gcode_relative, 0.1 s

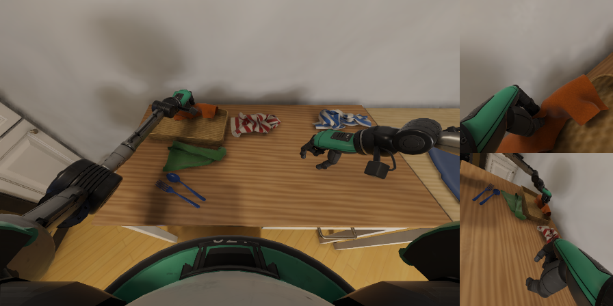R 352 -256 973, 2 2 -100, 71 71 3, 22, tips 15 21 124, 15 73 126, 6 43 74, -10 40 66, -21 39 59. L 727 186 892, 47 -10 -88, -86 18 -48, 1, tips 17 -35 125, 20 -53 126, 4 -51 126, -12 -47 121, -28 -49 110. Base. Head 0 52. Camera 95 0 1376, 58 0 -82, 0 -100 0

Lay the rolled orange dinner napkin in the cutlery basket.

T1 G91 G1 X0.0 Y0.0 Z0.0 A0.0 B0.0 C0.0 S22.8
T2 G91 G1 X-3.1 Y0.9 Z-3.5 A-0.2 B-0.8 C0.0 S0.0
